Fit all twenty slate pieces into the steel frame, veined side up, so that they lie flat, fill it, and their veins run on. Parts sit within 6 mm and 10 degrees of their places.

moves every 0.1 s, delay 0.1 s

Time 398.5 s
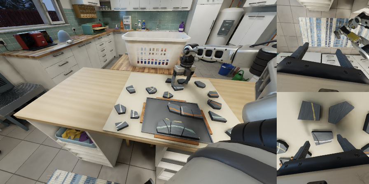C540 R569590379500600500599500516091e597524314 L396576239500600501594500465092e385531168 E471540

R500513499
R500512500500500500494
R500509500
R500505501
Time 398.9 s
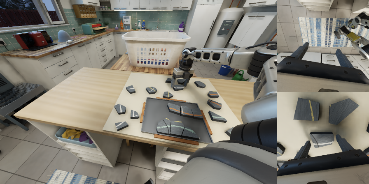C540 R569595379501600499599499516085e596525314 L396576239500600501594500465092e385531168 E471540

hold
hold
R500500499500500500496
hold
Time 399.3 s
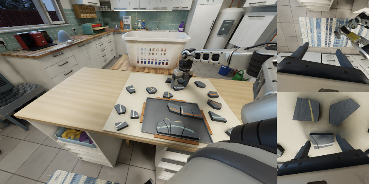C540 R569596379501600499599500516081e596525314 L396576239500600501594500465092e385531168 E471540

hold
hold
R500500500500500500480
hold
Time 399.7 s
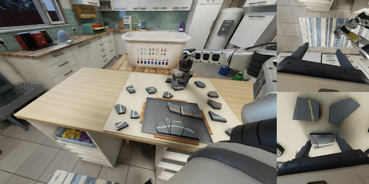C540 R569596379501600499599500516072e596525314 L396576239500600501594500465092e385531168 E471540

hold
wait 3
R500492500
R499484499
R493481494
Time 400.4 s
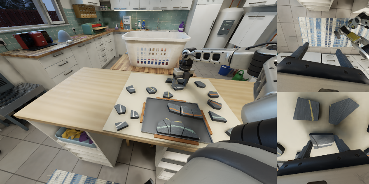C540 R569593379501600499599500516072e597524314 L396576239500600501594500465092e385531168 E471540

R486484487500501500500
R474489475500502500500
R463494465500503500500
R457497458500504501500
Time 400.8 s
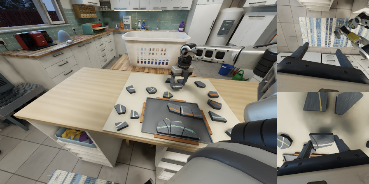C540 R559588369501600500599499514072e600524311 L396576239500600501594500465092e385531168 E471540

R455499456500504501500
R455501456500503501500
R457502458499503500500e492494507
R463502464499503500500e491491508
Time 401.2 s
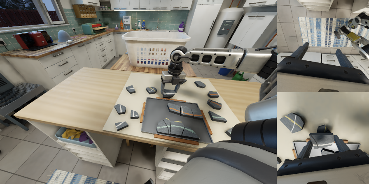C540 R540588350501600500600499509072e600524311 L396576239500600501594500465092e385531168 E471540

R471502472
R483502483500501501500
R491501492500501501500
hold
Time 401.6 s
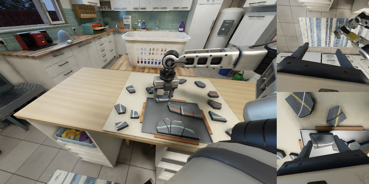C540 R532589342500600501600500507072e597522313 L396575239500600501594500465092e385531168 E471540

R499500499
hold
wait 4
R501502500
R501505500499500500500
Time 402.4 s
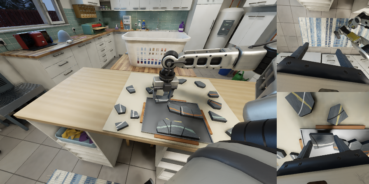C540 R532589342500600500600500506072e597522313 L396575239500600501594500465092e385531168 E471540

R501509500
R501512500
R502510500
R502506501
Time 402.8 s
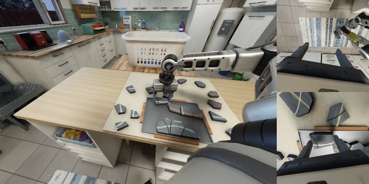C540 R532593342500600499600500506072e597523313 L396575239500600501594500465092e385531168 E471540

R501503501
R501502500500500500514
R501501500500500500507
hold
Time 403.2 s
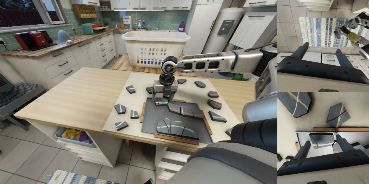C540 R533595342500600499600500506080e597524313 L396575239500600501594500465092e385531168 E471540

R500500500
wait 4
R500491500
R500483500500500500506
R498482501500501500500
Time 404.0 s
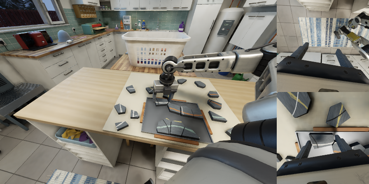C540 R533592342500600499600500506080e598523313 L396575239500600501594500465092e385531168 E471540

R495486503500504500500
R483491510500512500500
R470495518500521500500
R458498525500529499500e456483528
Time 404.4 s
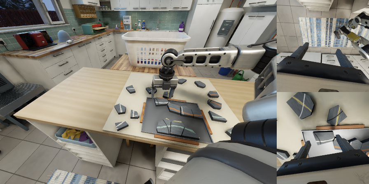C540 R528587345500600500600500494085e591520318 L396575239500600501594500465092e385531168 E471540

R452499529500534500500e448484528
R449501531501536500500
R449503531501537500500
R449504531501536500500
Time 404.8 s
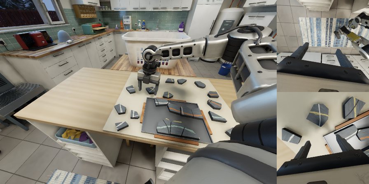C540 R508587357501600500585499447085e568516328 L396576239500600501594500465092e385531168 E471540

R451505529500534501500
R459505525500529501500
R469505519501523500500
R481504512501514500500
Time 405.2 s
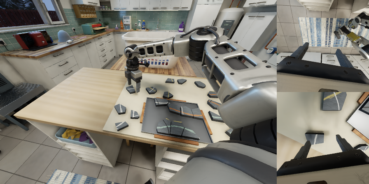C540 R489589368500600499552499415085e546518331 L396576239500600501594500465092e385531168 E471540

R491503507501507500500
hold
hold
R500500500
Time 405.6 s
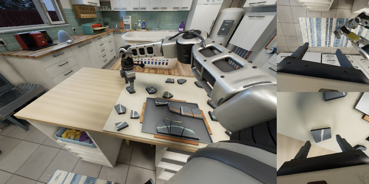C540 R485590371501600500543500410085e543519331 L396576239500600501594500465092e385531168 E471540

hold
hold
R500504501500500501500
R500509501
R501512501
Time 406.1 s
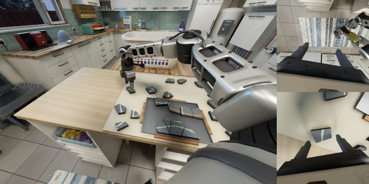C540 R485591371500600500543500410085e543520332 L396576239500600501594500465092e385531168 E471540

R500512500500499500494
R500509500
R500505500
R500502500
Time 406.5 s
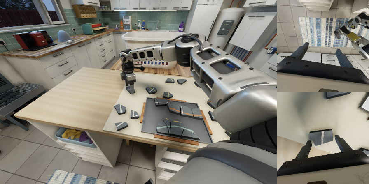C540 R485595371499600500544500410079e543522332 L396576239500600501594500465092e385531168 E471540

R500501500
R500501500500500500496
hold
R500500500500500500480
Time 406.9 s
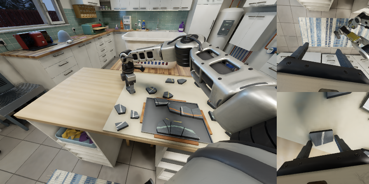C540 R485596371499600500544500410075e543522332 L396576239500600501594500465092e385531168 E471540

hold
hold
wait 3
R500491500
R501483499500499500500
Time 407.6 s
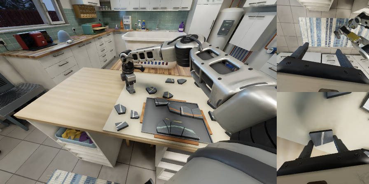C540 R485596371500600500544500410066e543522332 L396576239500600501594500465092e385531168 E471540

R503481497500493500500
R507485494500485500500
R513490488500471500500
R519493483500459500500e526492498
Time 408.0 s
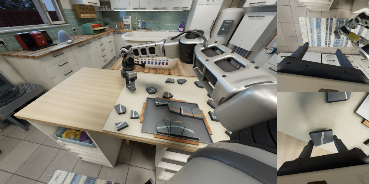C540 R487589369499600500558500418066e548518331 L396576239500600501594500465092e385531168 E471540

R523497480500452500500e529493497
R523499480500450500500
R523500480500449499500
R524500479500449499500
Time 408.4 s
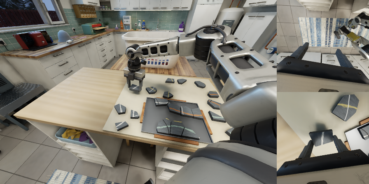C540 R495588362499600500594501466066e558516330 L396576239500600501594500465092e385531168 E471540

R524499479500448500500
R523499480499448500500
R523500480499449499500
R523501480500449500500e526503490
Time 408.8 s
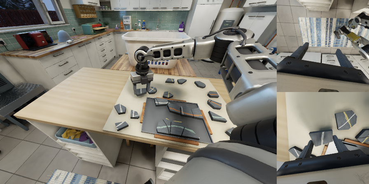C540 R506588352500600500587500549066e574519327 L396576239500600501594500465092e385531168 E471540

R523501480500450500500e528503488
R522501481500452500500e525503488
R518502483500459500500e521502489
R514502487500468500500e517504491
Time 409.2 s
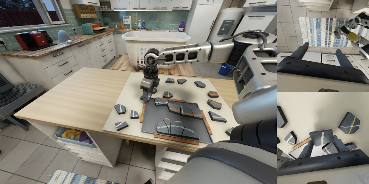C540 R515588345500600500541500591066e582519323 L396576239500600501594500465092e385531168 E471540

R509501492499480500500e509504495
R505501496499490499500
hold
hold
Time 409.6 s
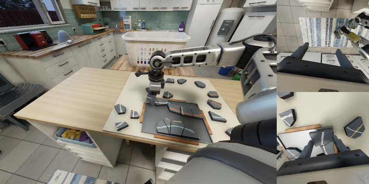C540 R519589341500600500508500600066e587521320 L396576239500600501594500465092e385531168 E471540

hold
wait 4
R501502501501500501500
R501505502501499501500
R501510502
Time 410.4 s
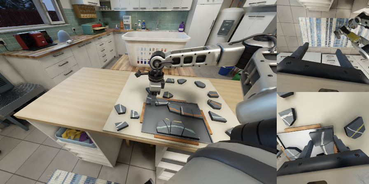C540 R520590341500600500508500600066e588521320 L396576239500600501594500465092e385531168 E471540

R500512501
R500510500
R500507500
hold
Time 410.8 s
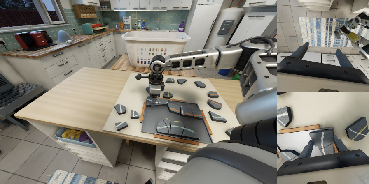C540 R520594342500600500507500600066e587523321 L396576239500600501594500465092e385531168 E471540

R500501500500500500514
R500500500500500500507
hold
hold
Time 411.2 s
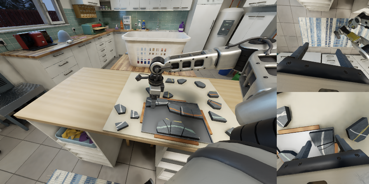C540 R520595342500600501507499600073e587523321 L396576239500600501594500465092e385531168 E471540

hold
hold
R500492500
R500484500500500500487
R498482498500501500500
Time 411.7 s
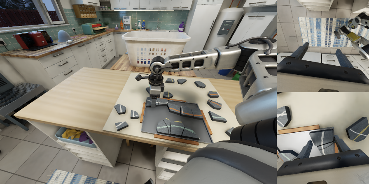C540 R520593342500600500507500600073e587522320 L396576239500600501594500465092e385531168 E471540

R494485495500502500500
R482491486500506500500
R469497476500511500500e476490512
R458502467499514500500e462489517
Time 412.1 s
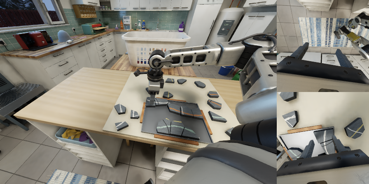C540 R514587337500600501514499599060e582519323 L396576239500600501594500465092e385531168 E471540

R453504464499516500500e455490518
R458505466500515500500
R467505474500512500500
R480504484500507500500
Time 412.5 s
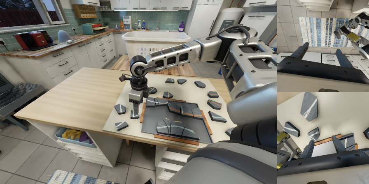C540 R498589325500600500533500595060e568516328 L396576239500600501594500465092e385531168 E471540

R490503492
R496501497500501501500
hold
hold
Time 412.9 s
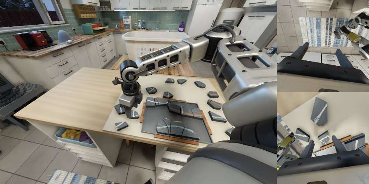C540 R493590320500600500539500592060e561516330 L396576239500600501594500465092e385531168 E471540

hold
hold
R501504501
R502509501499500500500
R502513501
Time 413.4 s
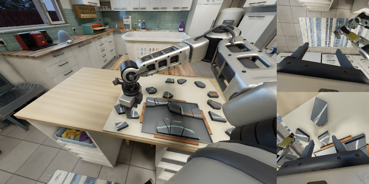C540 R493592320500600500539500592060e562517330 L396576239500600501594500465092e385531168 E471540

R501513500500500500494
R500509500
R500505500
hold
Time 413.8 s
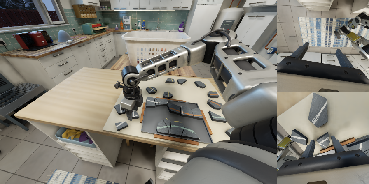C540 R493596320500600500539500592054e561519330 L396576239500600501594500465092e385531168 E471540

R500501500
R500500500500500500496
hold
R500500500500500500480
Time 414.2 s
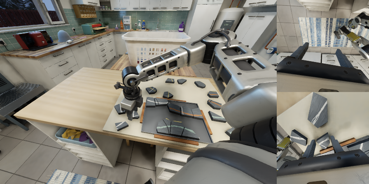C540 R493596320500600500539500592050e561519330 L396576239500600501594500465092e385531168 E471540

hold
hold
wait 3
R500491500
R501483500500502500500
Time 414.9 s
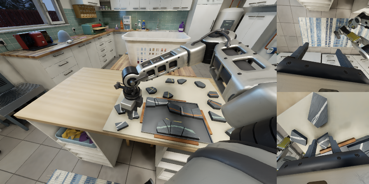C540 R493595320500600500539500592041e562519330 L396576239500600501594500465092e385531168 E471540

R509482502500507500500
R520485505500515500500e523491492
R537490511500527500500
R552494515500538499500
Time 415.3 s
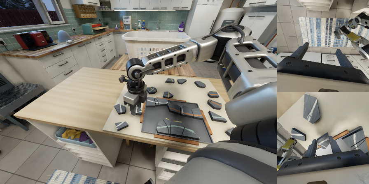C540 R502588323499600500559500581041e572516327 L396576239500600501594500465092e385531168 E471540

R562498518500545499500
R564500518500547500500
R565501518500548500500
R565501518500548499500
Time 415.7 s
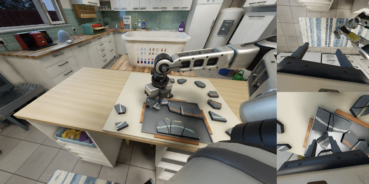C540 R525588329499600500594501534041e592521317 L396575239500600501594500465092e385531168 E471540

R564501518500547499500
R561501518500545499500
R552502515500538499500
R541502512500529499500
